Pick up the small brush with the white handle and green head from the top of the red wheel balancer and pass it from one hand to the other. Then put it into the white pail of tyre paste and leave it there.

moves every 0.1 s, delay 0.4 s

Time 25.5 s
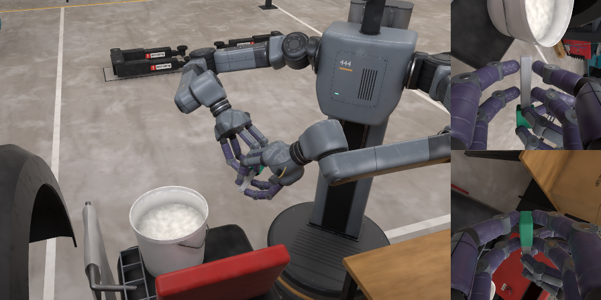C534 R516668479551569448562429468012t522485675i522516675m478515675r478485676e475646616 L510668462437571532437429533020t522519676i522480676m478480675r478519676e656626459

L502498499
L504496498
L507492496
L510489495
L513486494
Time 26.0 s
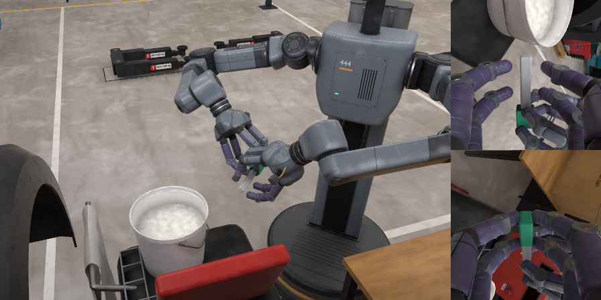C534 R516668479551569448562429468012t522485675i522516676m478516675r478485676e475646617 L510668462437571532437429533039t522529676i522471676m478471675r478529676e656626459

L514484494
L516482492
L517481491
L517481491
L517481492
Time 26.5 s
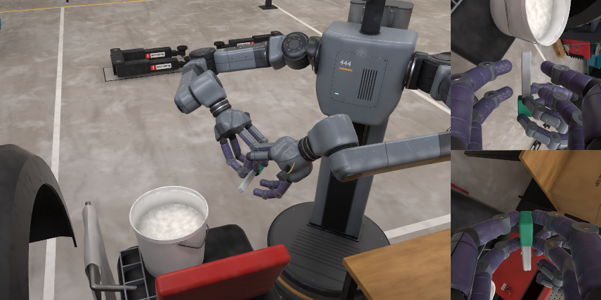C534 R516668479551569448562429468012t522485675i522516676m478516675r478485676e475646617 L515663460437571532437429533040t522529676i522471676m478471675r478529676e660625459

L516481492e510490501
L514482493
L513485493
L511488494
L508491496
